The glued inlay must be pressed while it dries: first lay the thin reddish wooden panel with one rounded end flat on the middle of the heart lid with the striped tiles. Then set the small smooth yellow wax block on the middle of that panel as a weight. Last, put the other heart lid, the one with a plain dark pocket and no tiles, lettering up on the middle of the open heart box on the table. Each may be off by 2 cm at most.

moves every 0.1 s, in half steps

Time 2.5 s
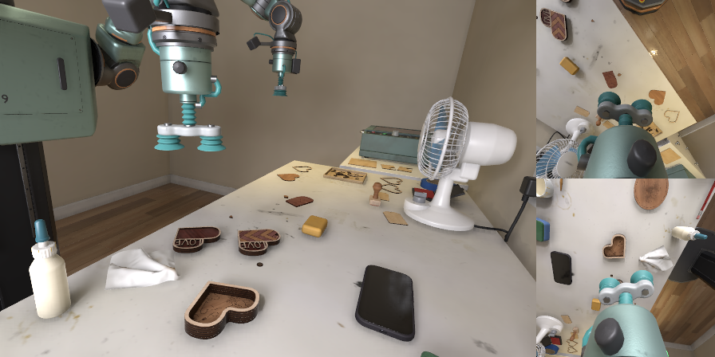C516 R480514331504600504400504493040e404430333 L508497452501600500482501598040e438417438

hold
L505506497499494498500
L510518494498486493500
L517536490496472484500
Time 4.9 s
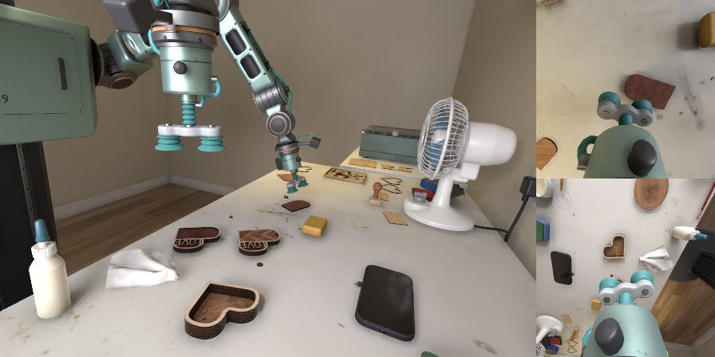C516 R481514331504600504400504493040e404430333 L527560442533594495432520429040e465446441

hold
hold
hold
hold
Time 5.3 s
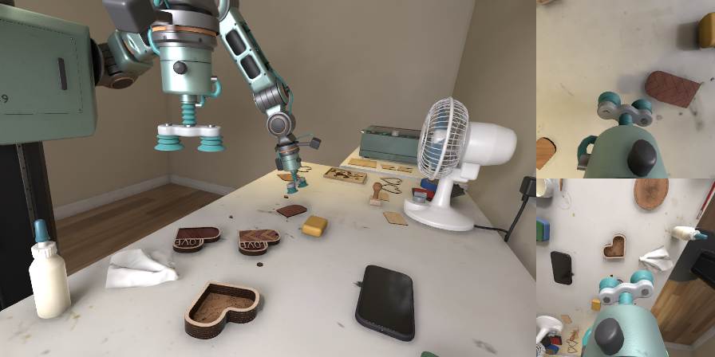C516 R481514331504600504400504493040e404430333 L527560442533594495432520429040e465446441

hold
L495498488
L488496474498502500500
L479490453496502501500
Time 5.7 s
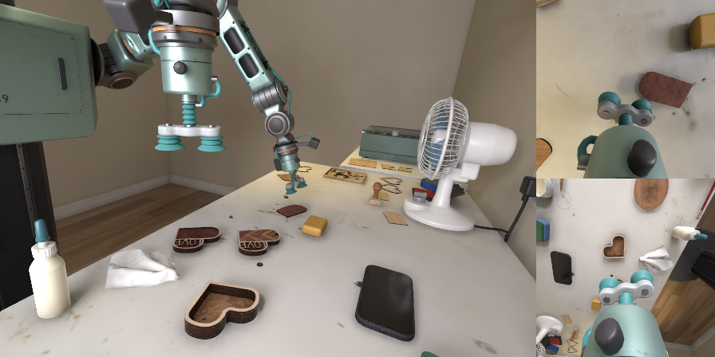C516 R481514331504600504400504493040e404430333 L525560438533594494432519429040e464446440

L472486439496502501500
L477492445498502501500
L486504459498502501500
L495510478
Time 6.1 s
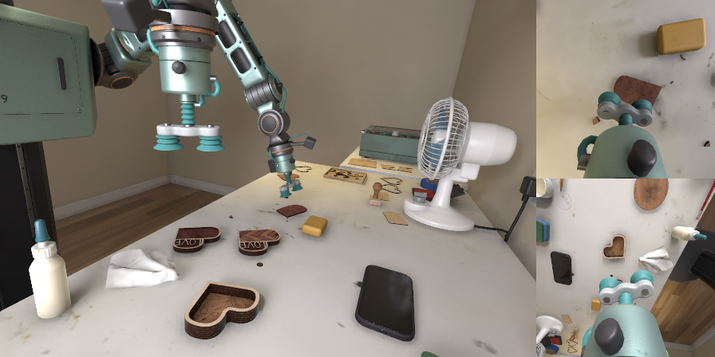C516 R480514331504600504400504493040e404430333 L521559427533594491431517430040e461444435

L500508494
hold
hold
hold
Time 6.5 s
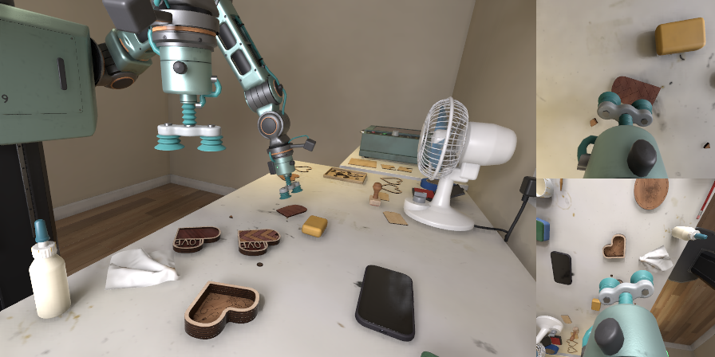C516 R480514331504600504400504493040e404430333 L521560427532594491431517430040e461445434

L502508492504500509460
L503518486505500520500
L506528483508500533500
L504534483512500542500
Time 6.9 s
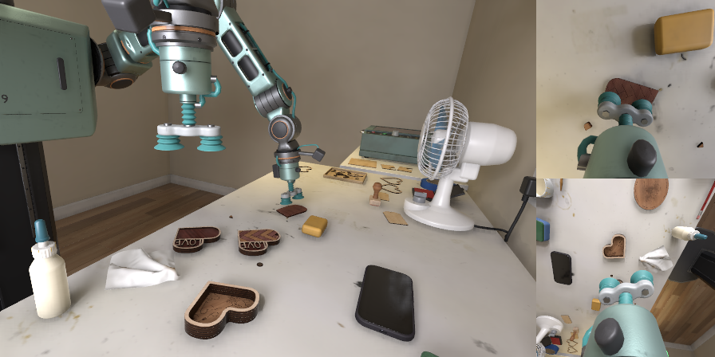C516 R480514331504600504400504493040e404430333 L522564425515599496428508431000e464450434

L503534488509500535500
L501530496506498524500
L500522500
hold
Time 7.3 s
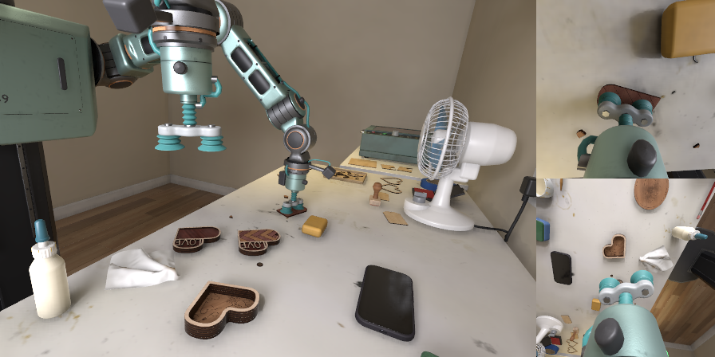C516 R480514331504600504400504493040e404430333 L522569423500600500428500430000e468460435

L498498500
L499484498499502496500
L497456489495508480500
L489432479490512466500
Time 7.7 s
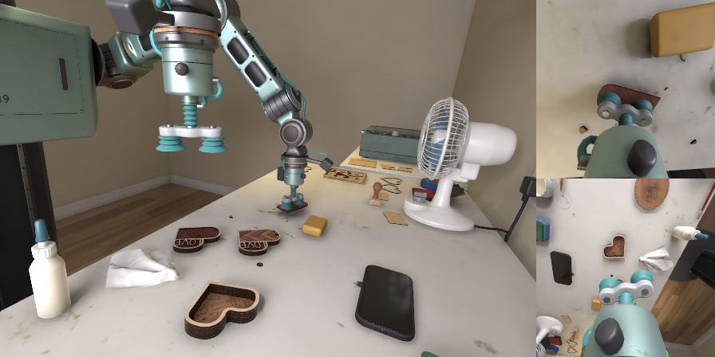C516 R481514331504600504400504493040e404430333 L522565422506600498427503432000e466455433

L484438473490510468500
L485460471491508477500
L491484479495504486500
L499494489
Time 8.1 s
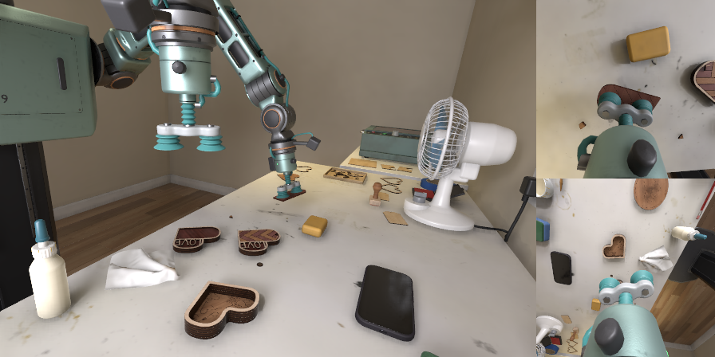C516 R480514331504600504400504493040e404430333 L519556417524597491424513436000e459444430

L499498496
hold
hold
hold
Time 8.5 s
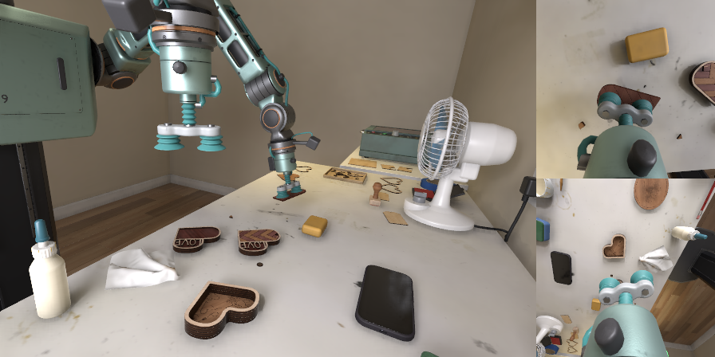C516 R480514331504600504400504493040e404430333 L519556417524597491425513436000e458443430

L493500486497504495500
L484500467494508490500
L468494438490514481500
L458488415490522475500
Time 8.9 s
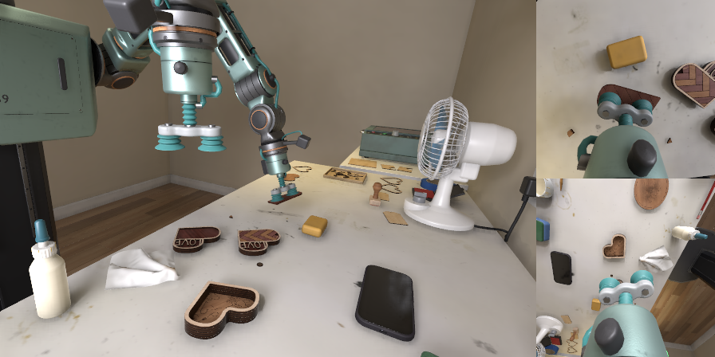C516 R481514331504600504400504493040e404430333 L515555407533593484421518441000e456442426

L452484405496528483500e460484455
L451484403507530498500e469486469
L454488406518530519500e488500484
L457500410526528536500e498522477
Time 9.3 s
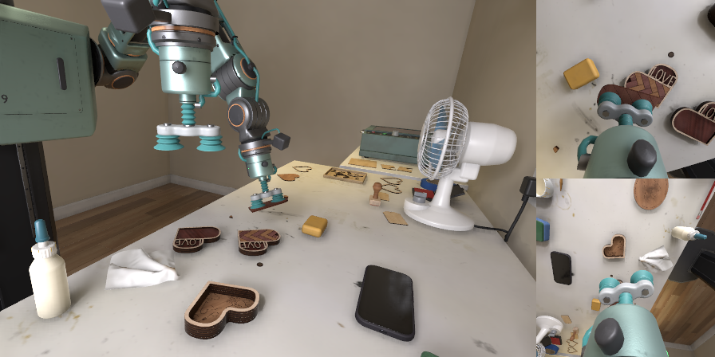C516 R480514331504600504400504493040e404430333 L504552387525596485410518461000e449440419

L467528429528524542500
L476556450525520538500
L488560476516514525500
L496550493509508515500
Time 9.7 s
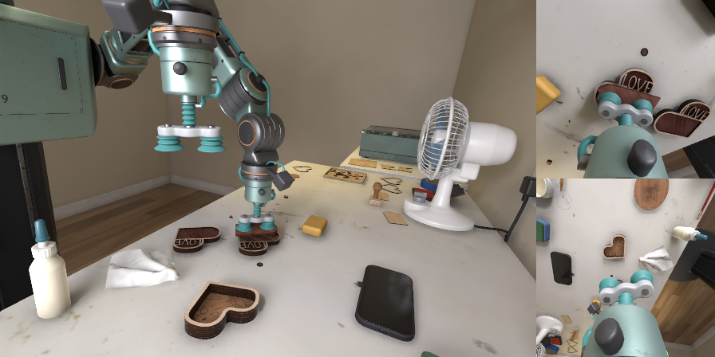C516 R481514331504600504400504493040e404430333 L500563378501600499403501475000e452453412

L498532500
L498516501
L500506500
L500502500
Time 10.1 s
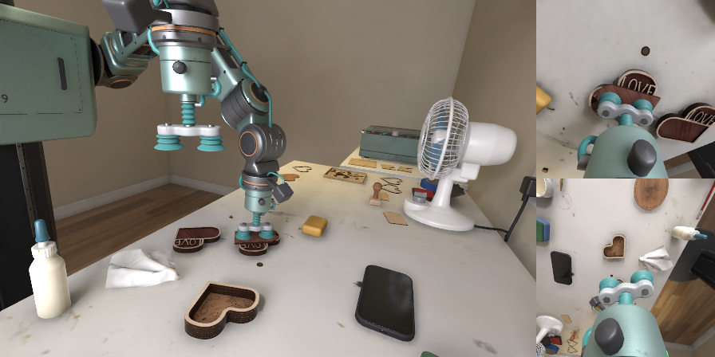C516 R480514331504600504400504493040e404430333 L500566378500600500403500475000e454458411

hold
hold
hold
L500500500500500500530
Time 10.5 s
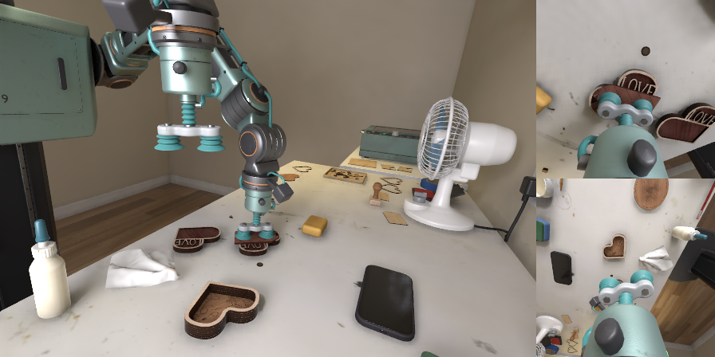C516 R480514331504600504400504493040e404430333 L500566378500600500403500475000e454458411

hold
hold
hold
hold
hold
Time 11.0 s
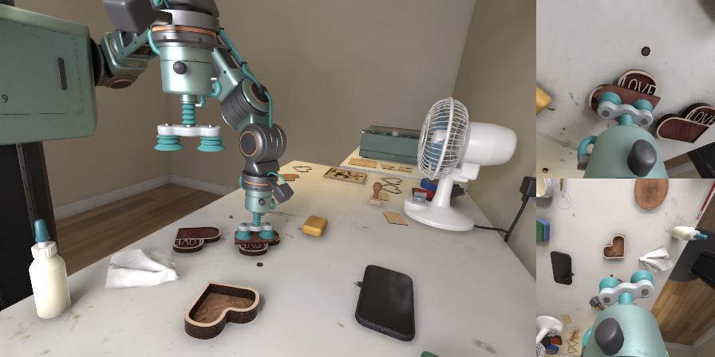C516 R480514331504600504400504493040e404430333 L500566378500600500403500475040e454458411

L500496500
L500490500
L503468503496494493500
L512438509488482482500
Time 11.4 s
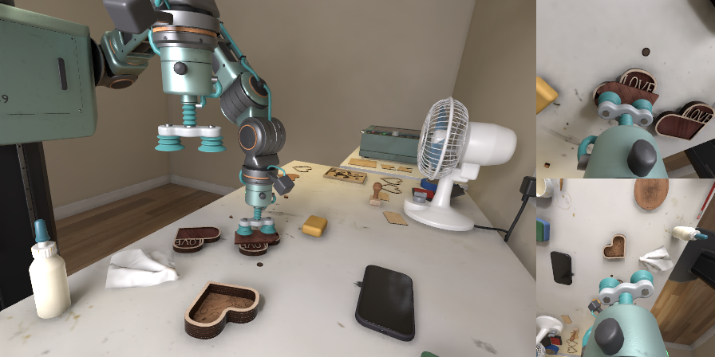C516 R481514331504600504400504493040e404430333 L501561378504600497404503472040e453455412

L531426524480472472500
L552438540474464464500
L569458551468460463500
L579476555465458466500
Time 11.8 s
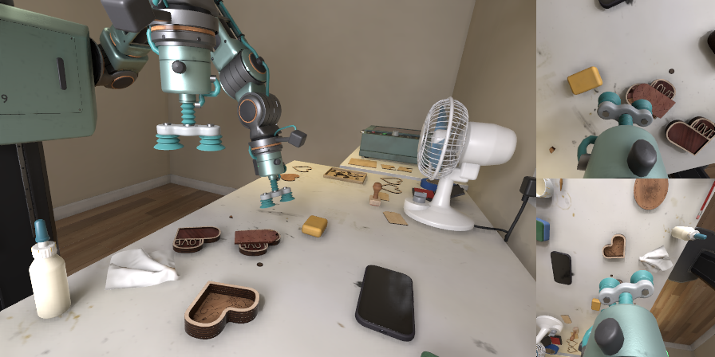C516 R480514331504600504400504493040e404430333 L512550387531593482418516446040e452441420

L586490559473458478500
L590502560486458498500
L579516547497464514500
L555532527500476516500
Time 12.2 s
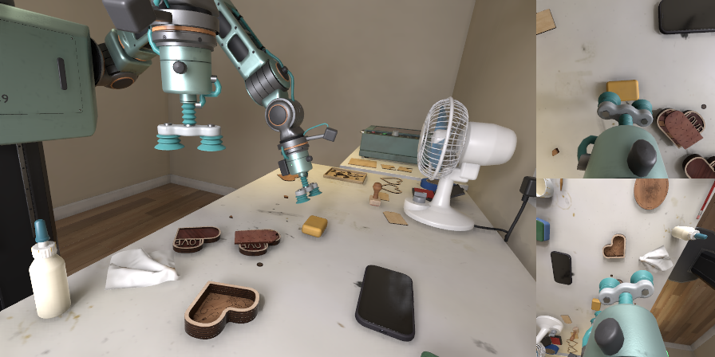C516 R480514331504600504400504493040e404430333 L528550397537591482435511425040e460446430

L532532510501486511500
L514518502501492504500
L502506499
L498502500500500500500
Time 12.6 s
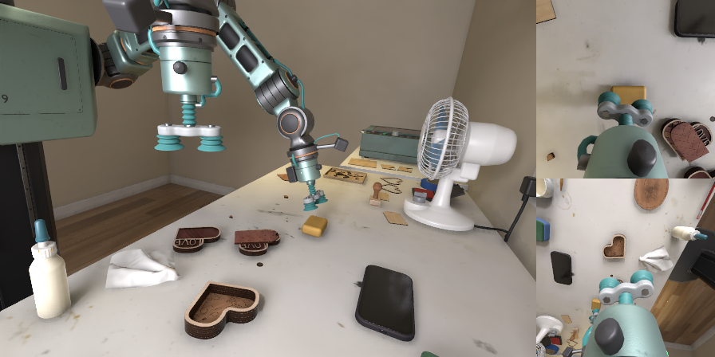C516 R480514331504600504400504493040e404430333 L532555398533593485440508421040e464452431

hold
L500500500
hold
L502504499503500505460
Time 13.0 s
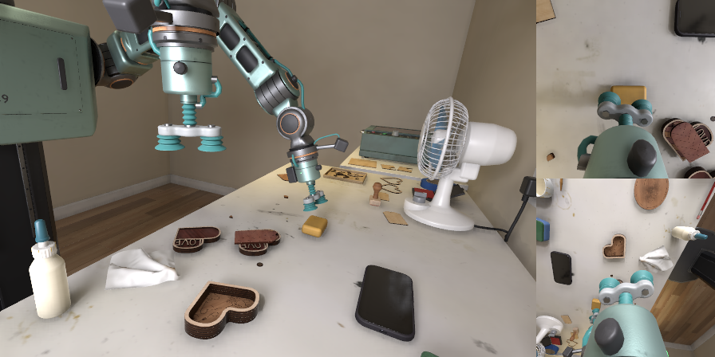C516 R481514331504600504400504493040e404430333 L532555398532593485439508421040e464452431

L507512498507500514500
L513522497511500528500
L515532498517500539500
L511534499519500540500
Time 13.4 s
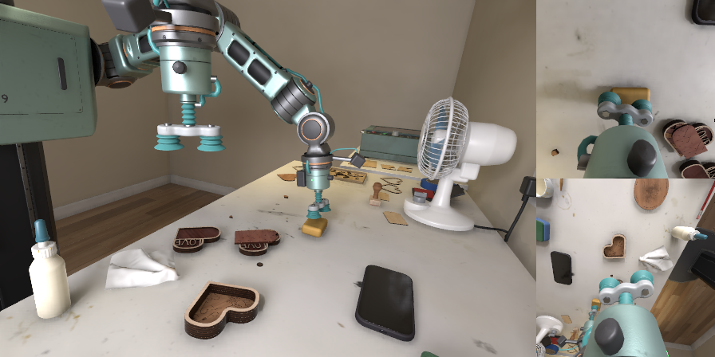C516 R480514331504600504400504493040e404430333 L535560398511599495438503421000e467463429

L504532499515502531500
L500526498508502517500
L500518500502500507500
L500506500
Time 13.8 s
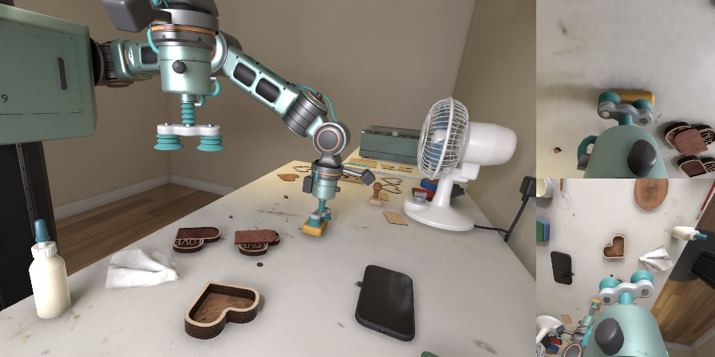C516 R480514331504600504400505493040e404429333 L536564397499600500437500422000e469477428

L498494500499500498500
L495472497495506486500
L486442490488514468500
L475432485487518464500
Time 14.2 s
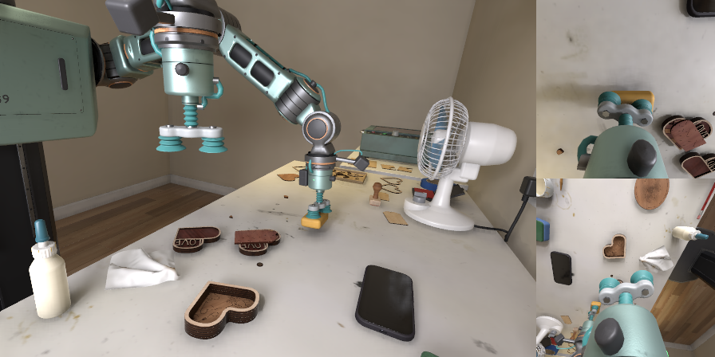C516 R481514331504600504400504493040e404430333 L535559396509599494434502425000e467465429

L468446481490514468500
L475472485495508480500
L488488491499504489500
L497496497
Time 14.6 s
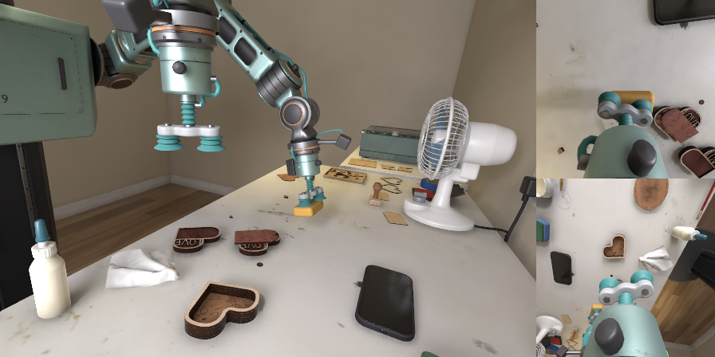C516 R481514331504600504400504493040e404430333 L529551393524596487429509430000e461451428

L498498500
hold
hold
hold
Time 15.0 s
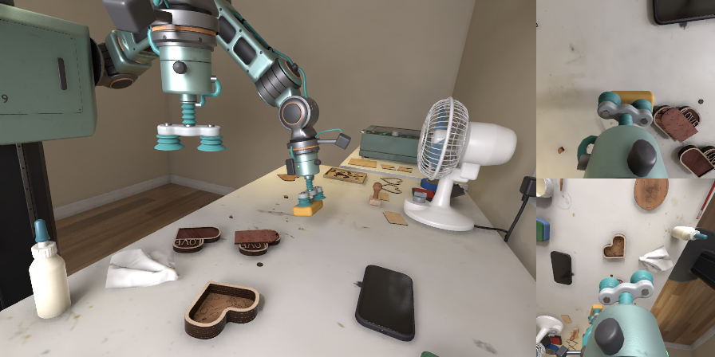C516 R480514331504600504400504493040e404430333 L529551393524596487429509430000e461451427

L487500493501504494500
L472500482500512492500
L450494469502526486500
L434490460504540483500
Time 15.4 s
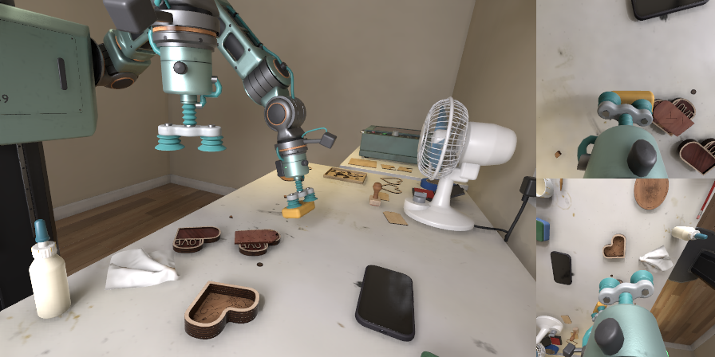C516 R481514331504600504400504493040e404430333 L522551389529594484420514441000e458447425

L429488457511546488500
L430488457518548501500
L434494460523548514500
L439504464526544525500
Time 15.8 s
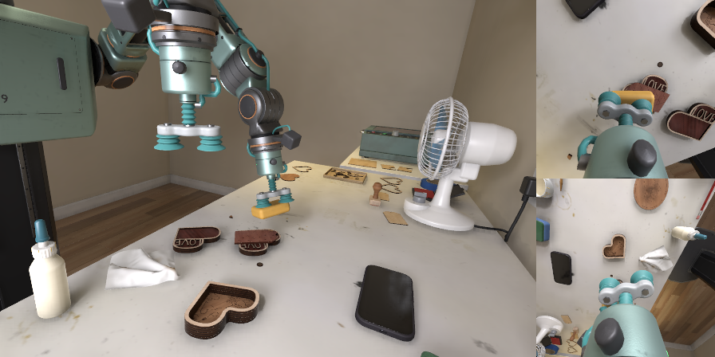C516 R480514331504600504400504493040e404430333 L507549380519597488405516475000e449442416

L454526472525540529500
L468546479522536526500
L484550490514524518500
L495542497508512508500
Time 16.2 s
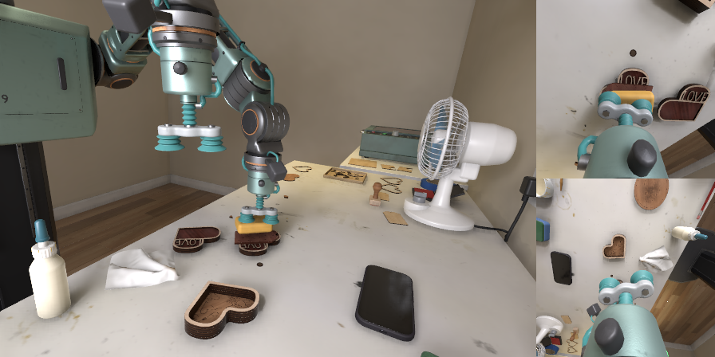C516 R481514331504600504400504493040e404430333 L501558376500600500400500498000e450452410

L500528500
L500514502
L500504500499500498500
hold
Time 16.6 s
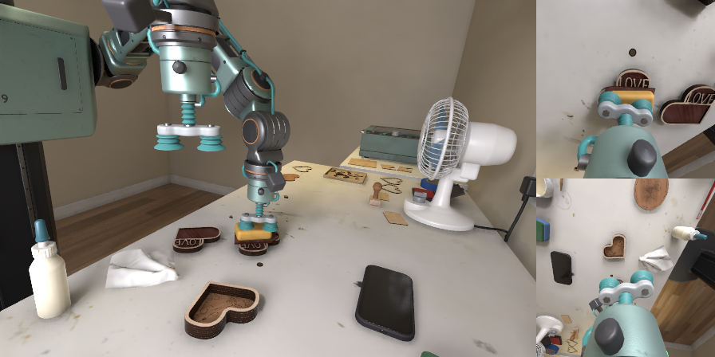C516 R480514331504600504400504493040e404430333 L501560376500600500400500499000e451455410

hold
hold
R492506514499498496500 L500502500500500500530
R484514531499496489500 L500500500
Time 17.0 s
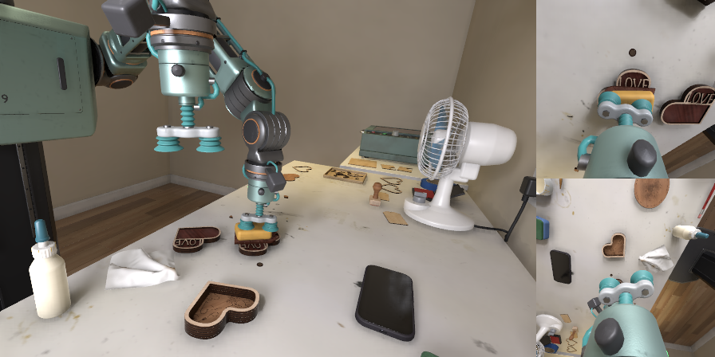C516 R479515333506600504401507492040e404429333 L501560376499600500400499499000e452455410

R470528552498494477500 L500496500
R460540568497492464500 L500486502
R454548575495490455500 L497456512498496493500
R451554578493488455500 L495428526497492487500e476424523
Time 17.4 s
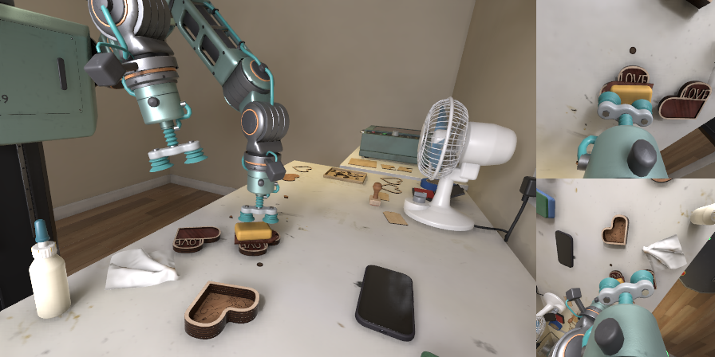C516 R471524347532595502406532486040e397422333 L501554378503600499400503497040e450451411

R448558580494486461500 L490426555494486482500e473408541
R449564578495484472500 L484440585493484480500
R453570577498484485500 L482456601491482479500
R458576574500484498500 L483466605490480477500
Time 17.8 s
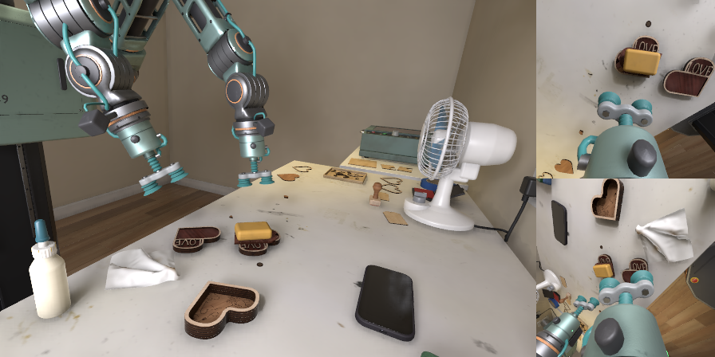C516 R461538364547588504415546474040e401424340 L498542396518598494403517484040e443432420

R468584566501484513500 L483474607488480476500
R480588555498486522500e555562527 L482478609487480478500
R492576537496490522500e548564504 L483480607489482481500
R503556519497494518500e536552497 L482482601490484481500
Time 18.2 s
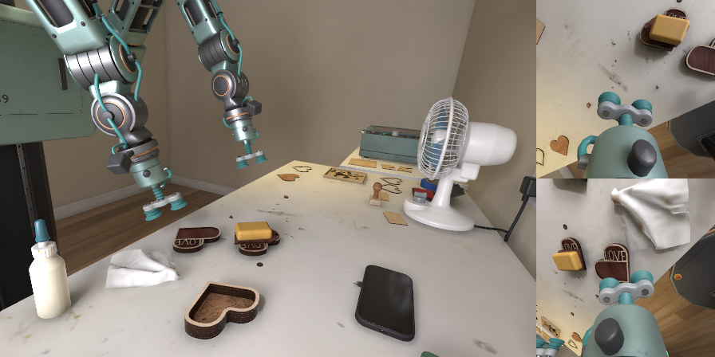C516 R457555374534594506412534466040e411436345 L494538419535593488410530469040e439421431

R505532503498498510500e520534493 L484484587491486485500
R504514499e511518488 L486486569492490490500
L492492547496494493500
L496496530
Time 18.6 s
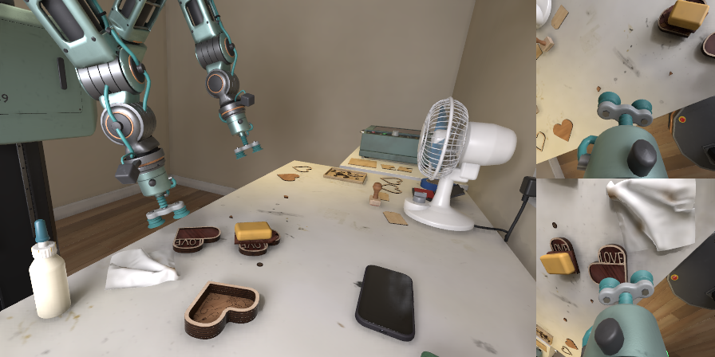C516 R458558374532595506412532465040e414441343 L491535432543589486415535461040e439416441

L498498514
hold
hold
hold
R503508503499500510460
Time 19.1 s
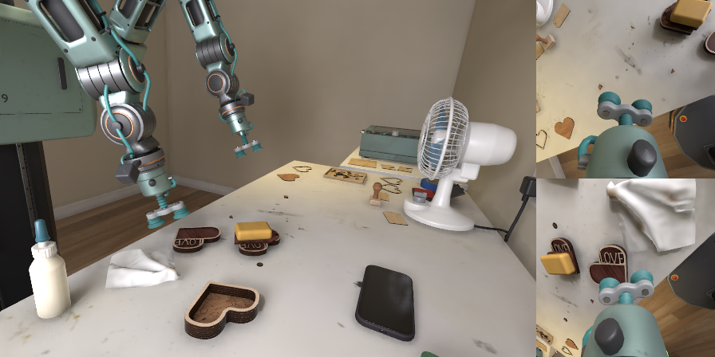C516 R458558374532595506412532466040e414441343 L491535433543589487415535461040e439416442

R509518504496500522500
R513528505493498533500e523544508
R513532507492498539500e529556509
R507532504493500533500e526554511
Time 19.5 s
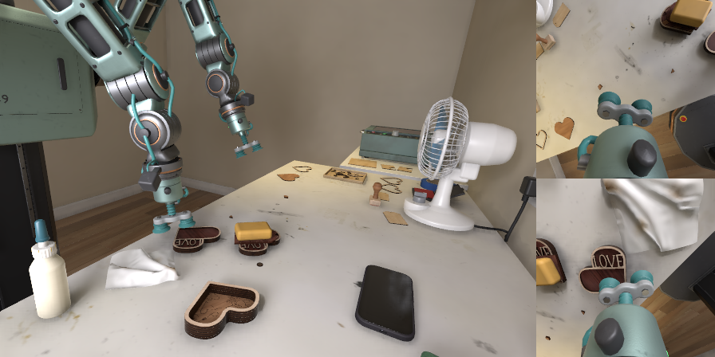C516 R460564375510599502407510464000e419449345 L491535433543589487415535461040e439416442

R501528502496500522500e518542509
R500520502497500512500e511530499 L498500500
R500510500e505518495
R498496500500500500500
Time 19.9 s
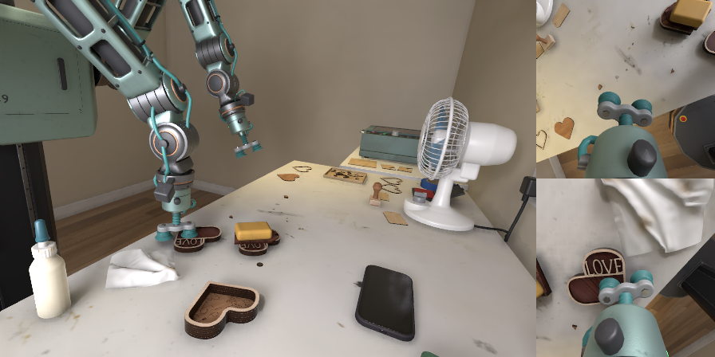C516 R461568376501600500407501464000e421456345 L491535433543589487415535461040e439416442

R499480498500500498500
R505454489502504484500
R510434478504508470500
R513442472504508470500
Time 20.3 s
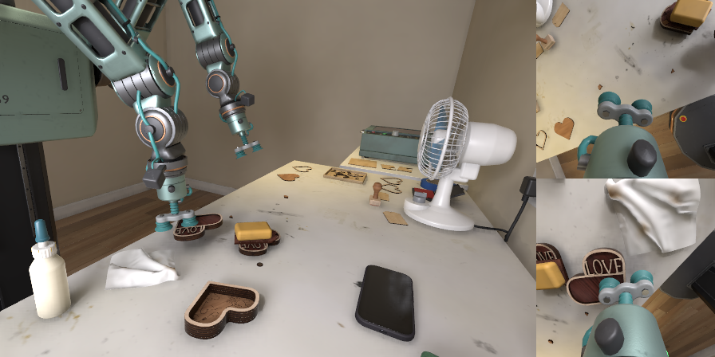C516 R462561374511599502407511466000e417448339 L491535433543589487415535461040e439416442

R513462472503506480500
R509482480500504492500
R507492489
R501498496499500506500
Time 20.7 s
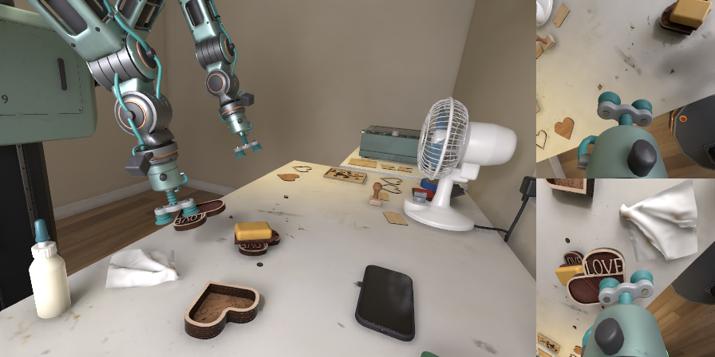C516 R464554369526596503408526470000e414443335 L491535433543589487415535461040e439416442

hold
R498500500498500508500
hold
hold
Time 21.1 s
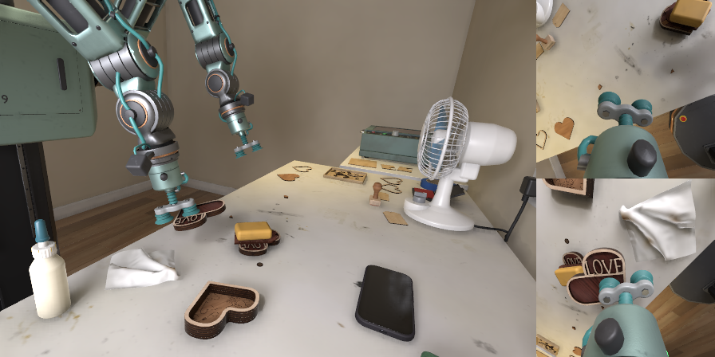C516 R464554369525597503408525470000e414443335 L491535433543589487415535461040e439416442

R508500486498502500500
R517500467497506495500
R528496441500512485500
R537490421501518480500
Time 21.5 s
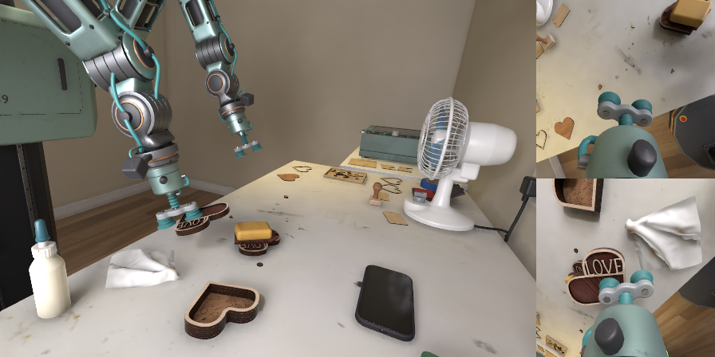C516 R468554362532595502409531474000e413443331 L491535433543589487415535461040e439416442

R544484408502524490500
R545482406501526511500
R546488409502526533500
R542500416503524546500
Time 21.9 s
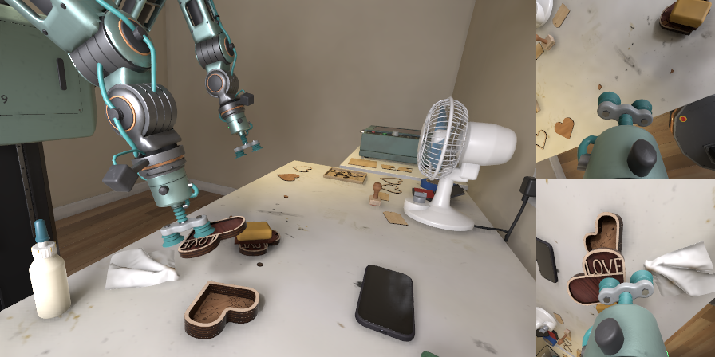C516 R476551345533594499406533489000e411445323 L491535433543589487415535461040e439416442

R531526436504520550500
R521550458503516544500
R509556482500512531500
R501546494499506518500
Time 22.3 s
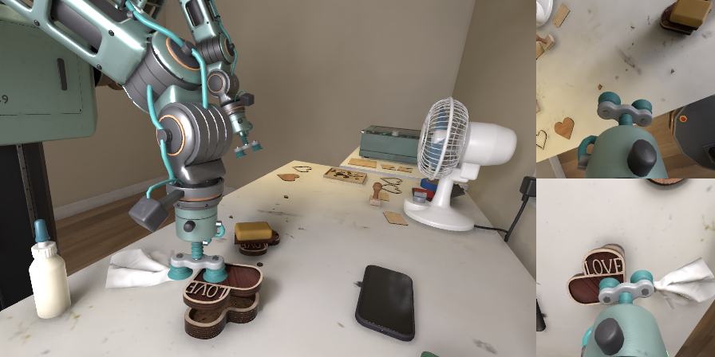C516 R482559332501600499400501504000e419460328 L491535433543589487415535461040e439416442

R498528500
R498514501
R498506501501500504500
hold
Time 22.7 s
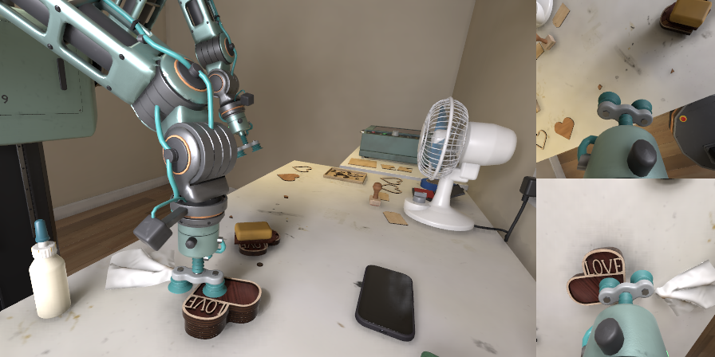C516 R482563332500600499400500505000e421463329 L491535433543589487415535461040e439416442

hold
R498502500502500500530
hold
R498500500501500504500
